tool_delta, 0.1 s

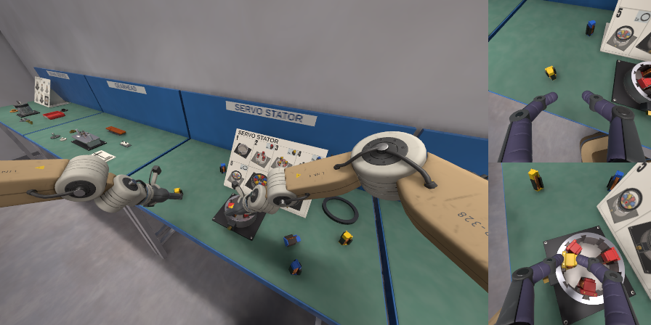R -41 527 406, -42 77 48, 75 0 66, 17, tips 0 -17 144, 0 17 145. L -269 463 413, 10 75 65, 99 0 -15, 38, tips 0 28 146, 0 -27 146. Base. Head -1 37. Camera 614, 0 60 80, 100 0 0

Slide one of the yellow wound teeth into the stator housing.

R497500504500500500485t500530483i500458473 L500500500500500500501i500499500 B500500500
